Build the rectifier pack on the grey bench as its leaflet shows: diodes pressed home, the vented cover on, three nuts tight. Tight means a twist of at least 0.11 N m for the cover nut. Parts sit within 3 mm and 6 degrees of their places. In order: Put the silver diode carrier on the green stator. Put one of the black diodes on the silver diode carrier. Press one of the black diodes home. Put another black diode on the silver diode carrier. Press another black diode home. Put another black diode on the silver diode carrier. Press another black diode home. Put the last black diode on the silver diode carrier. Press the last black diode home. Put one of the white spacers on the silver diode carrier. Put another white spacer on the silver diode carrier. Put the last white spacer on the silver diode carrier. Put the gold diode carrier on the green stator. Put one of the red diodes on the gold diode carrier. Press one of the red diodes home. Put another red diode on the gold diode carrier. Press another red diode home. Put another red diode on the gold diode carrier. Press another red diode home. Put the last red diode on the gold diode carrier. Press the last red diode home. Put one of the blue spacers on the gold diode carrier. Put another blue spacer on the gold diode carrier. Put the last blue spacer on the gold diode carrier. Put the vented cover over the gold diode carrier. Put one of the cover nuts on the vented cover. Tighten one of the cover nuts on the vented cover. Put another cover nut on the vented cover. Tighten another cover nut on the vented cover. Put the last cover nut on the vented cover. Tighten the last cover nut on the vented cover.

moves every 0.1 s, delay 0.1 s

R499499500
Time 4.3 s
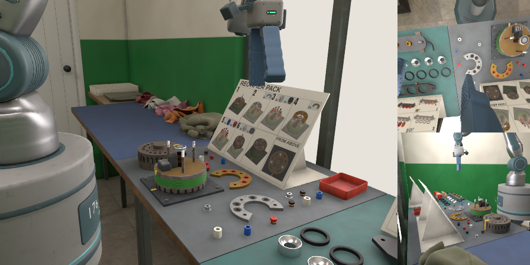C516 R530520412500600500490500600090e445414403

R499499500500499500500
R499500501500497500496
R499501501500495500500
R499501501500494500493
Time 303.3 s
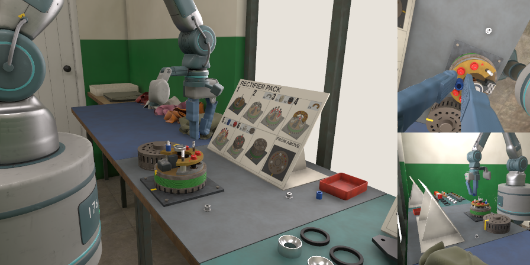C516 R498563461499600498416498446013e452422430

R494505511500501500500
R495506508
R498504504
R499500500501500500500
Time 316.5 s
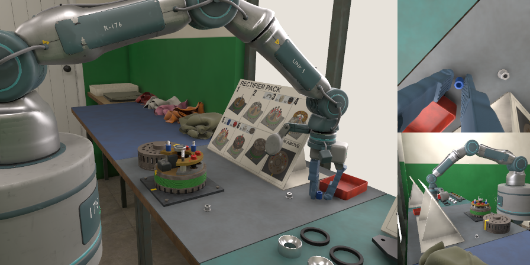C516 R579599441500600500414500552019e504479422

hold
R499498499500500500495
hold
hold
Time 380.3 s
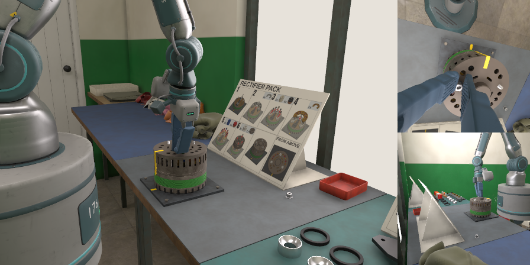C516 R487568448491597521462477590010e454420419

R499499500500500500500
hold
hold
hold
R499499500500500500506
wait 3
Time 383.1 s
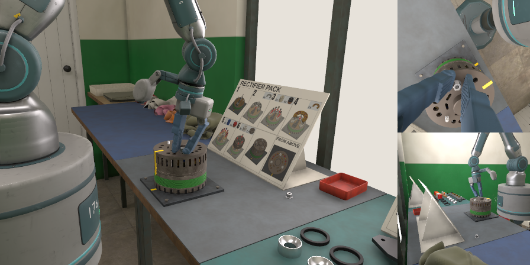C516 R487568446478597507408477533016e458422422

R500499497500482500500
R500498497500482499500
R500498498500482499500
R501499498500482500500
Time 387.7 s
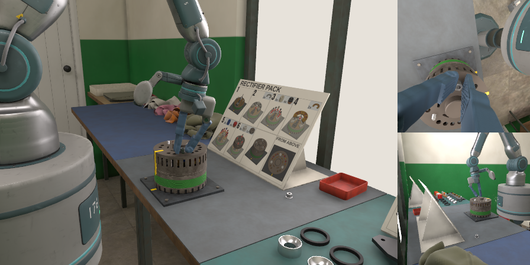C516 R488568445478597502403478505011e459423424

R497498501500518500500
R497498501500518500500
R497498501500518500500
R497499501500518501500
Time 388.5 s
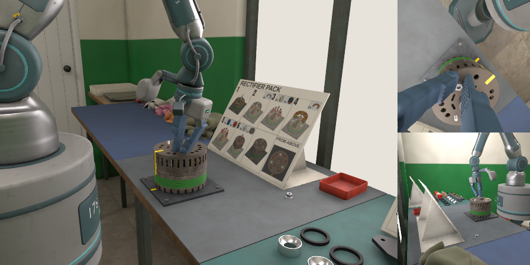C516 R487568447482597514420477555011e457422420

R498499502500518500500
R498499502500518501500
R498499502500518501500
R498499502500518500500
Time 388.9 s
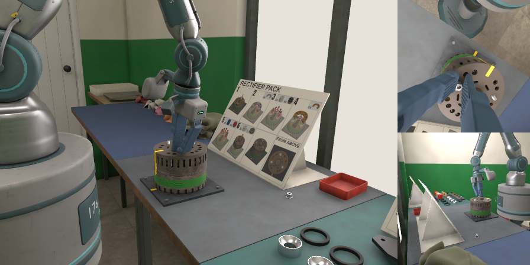C516 R487568448486597518439477575011e456421419

R498499502500518500500
R498499502500515500500
R498499502500511500500
R498499501500506500500
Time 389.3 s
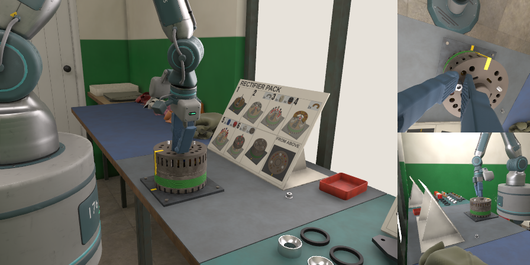C516 R487568448491597521458477588011e455420419

hold
hold
R499499500500500500500
hold
hold
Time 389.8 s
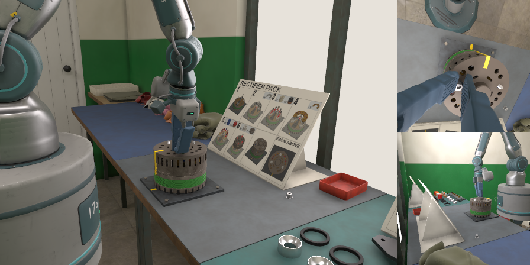C516 R487568449492597521462478590011e454420419

hold
R499499500500500500500
hold
hold
hold
R499499500500500500506
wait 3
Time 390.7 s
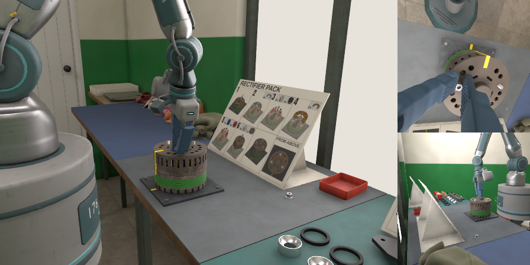C516 R487568449492597521463478590015e454420419

hold
hold
R498499500500499500500
R497498501500498501500
hold
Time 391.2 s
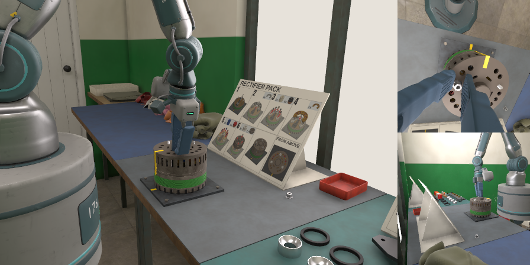C516 R487568449491597521462478590017e454420419

R499499500501497500500
R499499499501494500500
R499499498500489500500
R499499497500484500500
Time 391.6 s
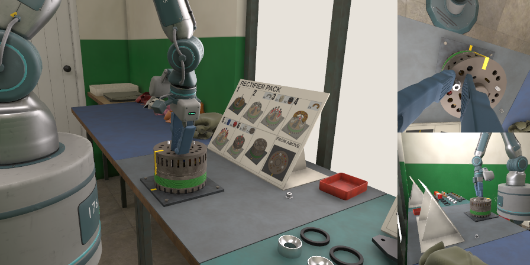C516 R486568449489597521456477587017e455420419

R499499497500482500500
R499499496500482500500
R498499497500481500500
R499499497500481499500
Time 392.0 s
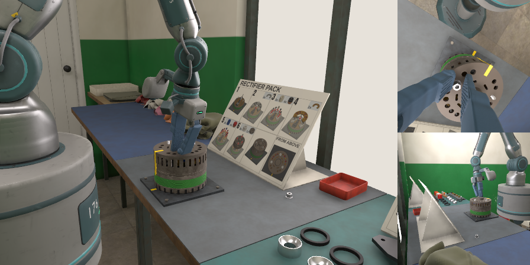C516 R486568448484597517434477572017e456421420

R499499497500482500500
R499499497500482500500
R500499497500481500500
R500499497500481500500
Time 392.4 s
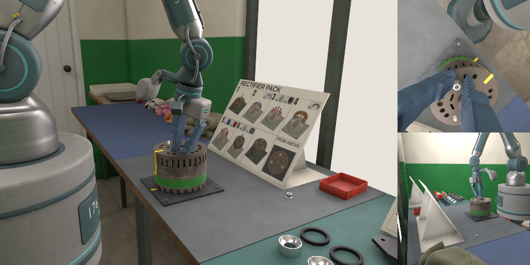C516 R486568447480597512417477551017e457422421

R499499497500482500500
R500499497500482500500
R500498497500482500500
R500499497500482500500
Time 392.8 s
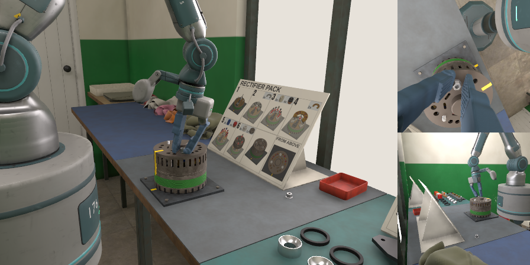C516 R487568446478597507406477526017e458423422

R500499498500482499500
R501499498500482499500
R501499498500481500500
R501499497500481500500
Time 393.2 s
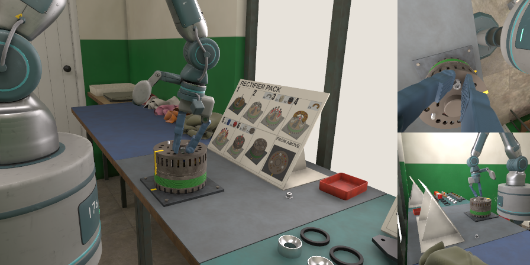C516 R487568446477597501403477499017e458423424

R501499497500482500500
R501499498500482500500
R501499498500482500500
R501499498500482499500
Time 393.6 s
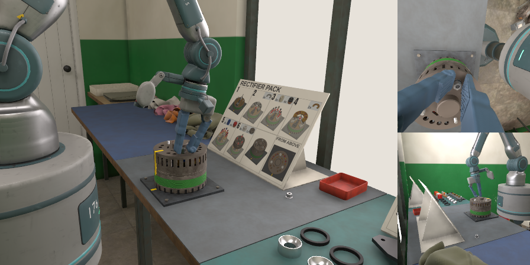C516 R488568445478597495407477473017e459424425

R501499498500481499500
R501499498500481500500
R502500499499482500500
R502500499500482499500
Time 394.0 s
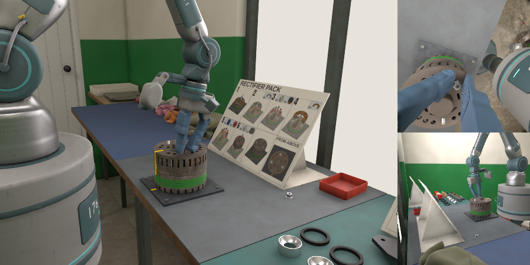C516 R489568444480597489418477448017e458424427

R501499499500482499500
R501499498500482500500
R501499498500484500500
R501499499500487500500
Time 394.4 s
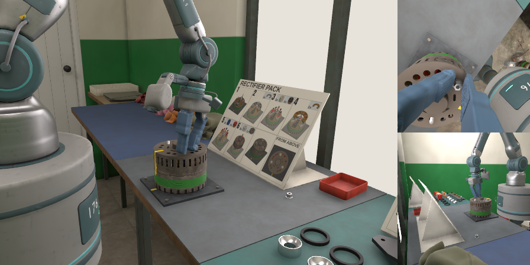C516 R490569444484597484435477428017e458424429

R500498499500492500500
hold
hold
R499499499500500499500
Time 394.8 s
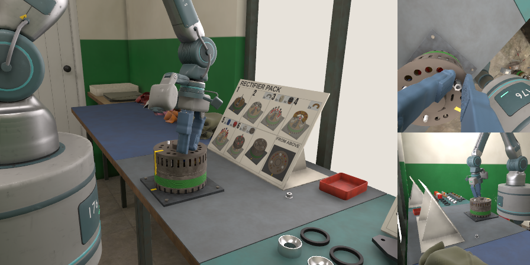C516 R490568444486597482442477422017e457424429

R500499500
hold
R500500500
R499500499500500499492
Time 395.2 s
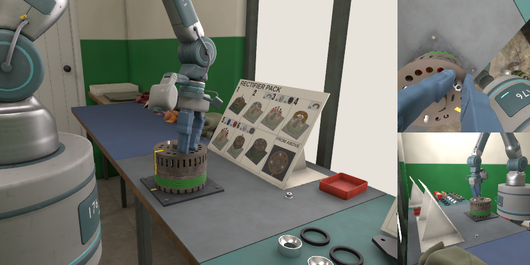C516 R490569445487597482442478422017e457424430

hold
hold
hold
hold
hold
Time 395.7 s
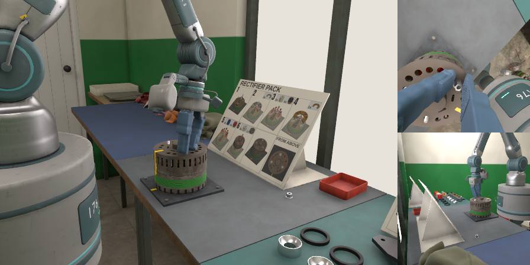C516 R490569445487598482442478422017e457424430

hold
hold
R499499499500500500500
R499499499500500500497
R499499499500500500497
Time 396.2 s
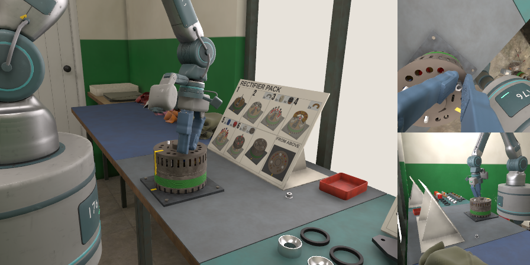C516 R490569445487597482442478422011e457424430

R499499499500504500497
R498499499500509500500
R498499499500514500500
R497499499501517500500
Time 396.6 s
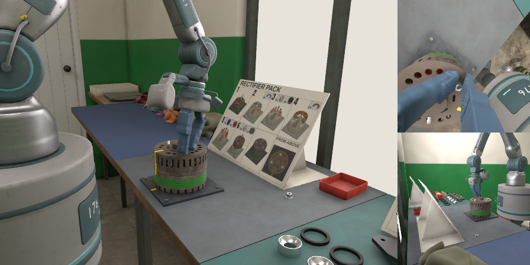C516 R490569445485597483435477427011e457425430

R497499499501518500500
R497499499500518500500
R497499499500519500500
R497499500500519499500
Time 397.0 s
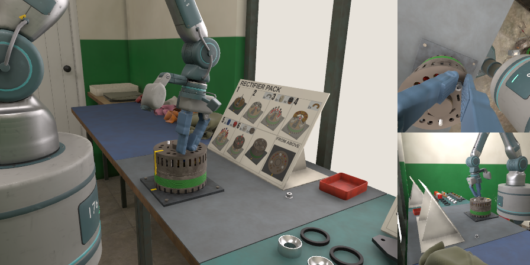C516 R489569445481597488418477447011e458425428

R497499500500518499500
R496499500500518500500
R496499500500519500500
R496499501500519500500
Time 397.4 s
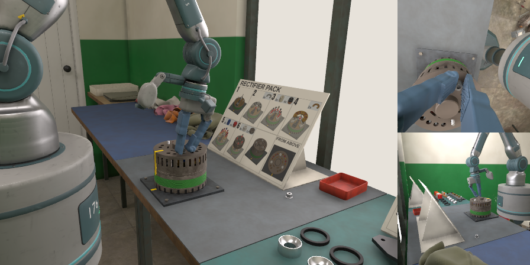C516 R489569445479598493407478471011e459424426

R496499501500518500500
R497499501500518500500
R497499501500518500500
R497499501501518500500
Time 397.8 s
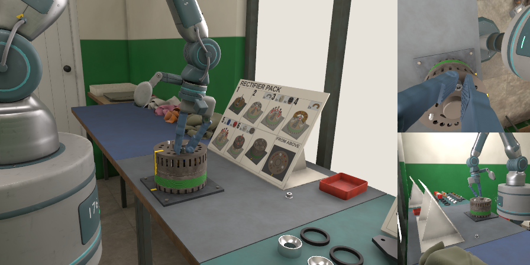C516 R488569445478598499402478498011e459424425

R497499501501518501500
R497499502500519501500
R497499502500519500500
R497499502500518500500
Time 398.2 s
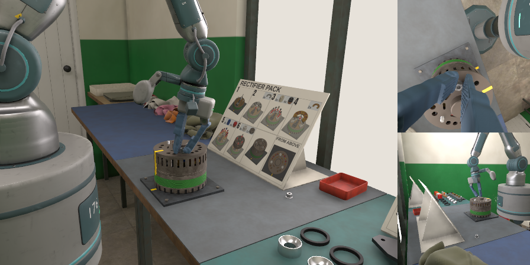C516 R487569446478597506406478525011e459423423

R497499502500518500500
R497499502500518500500
R497499502500518500500
R497499502500518500500
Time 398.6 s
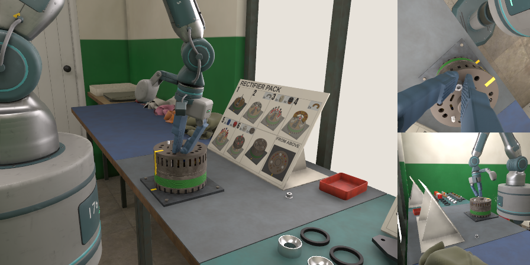C516 R487569447481598511416478550011e458422421

R498499502500518500500
R498499502501518500500
R498499502501519500500
R498499502500519501500
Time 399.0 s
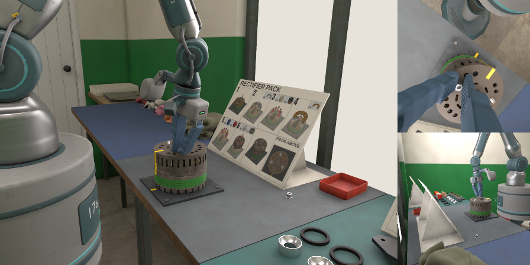C516 R487569448485597517433478571011e456421420

R498499502500518501500
R498499502500517500500
R498499502500515500500
R498499502500511500500
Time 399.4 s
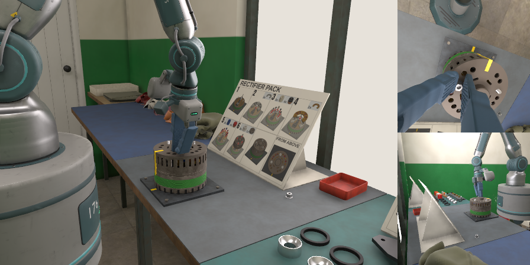C516 R487569448490597520454478586011e455420419

R498499501500506500500
hold
hold
R499499500500500500500
hold
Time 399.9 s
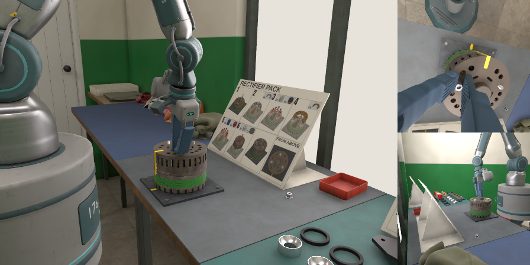C516 R487569449492597521462478590011e454420419

hold
hold
R499499500500500500500
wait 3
R499499500500500500506
hold
hold
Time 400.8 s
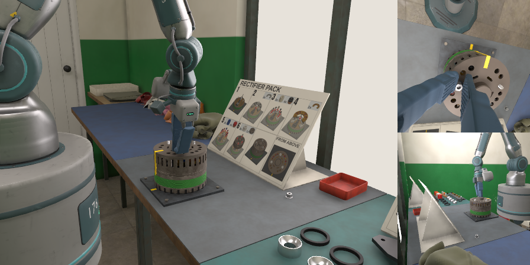C516 R487569449492597521463478590011e454420419

hold
R499499499
R499499499500499500500
R498499500500498500500
R498499501
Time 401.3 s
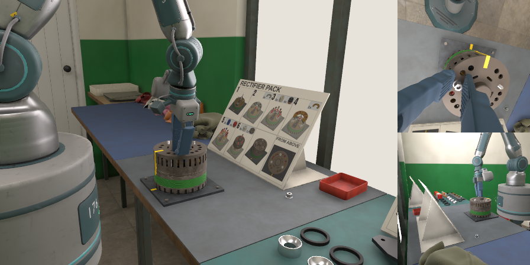C516 R487569449491598521462478590017e455420419

R498498501
R498498500500497500500
R498499499500493500500
R499499498500489500500
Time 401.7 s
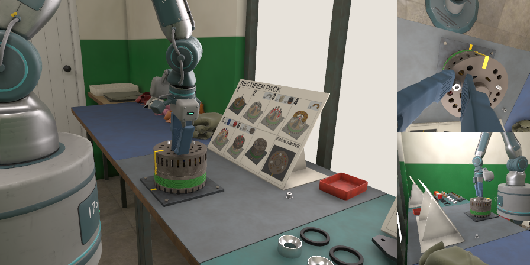C516 R486569449491598520460478589017e454420419

R499499497500485500500
R499499497500482500500
R499499497500481501500
R499499497500481500500
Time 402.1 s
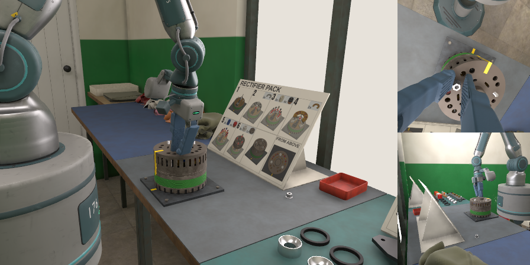C516 R486569449487598518442478578017e456421420

R499499496500482500500
R498499497500482500500
R499499497500482500500
R500499497500481500500
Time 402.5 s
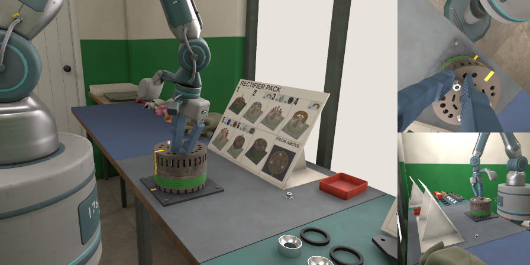C516 R486569447482597514423477559017e457422421

R500498497500481500500
R500498497500482500500
R500499497500482500500
R501500497500482500500
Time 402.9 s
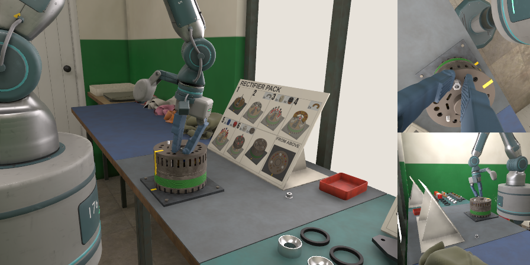C516 R486568447479597508409477536017e458422422

R500499497500482500500
R500499497500482500500
R500499498500481500500
R501499498500481500500
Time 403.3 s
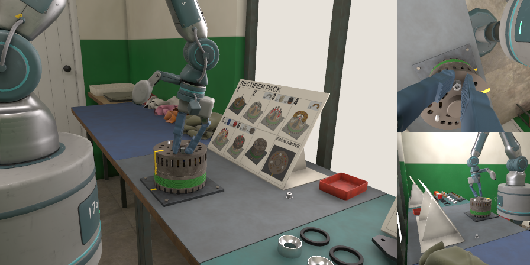C516 R487569446477597503403477510017e459423423

R501499498500482500500
R501499497500482500500
R501499497500482500500
R501499498500482499500
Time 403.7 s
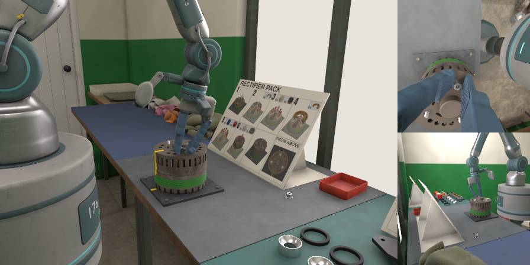C516 R488569445477597496404477482017e459424425

R501499498500482499500
R501499498500481500500
R501499499500481500500
R501499499500482500500
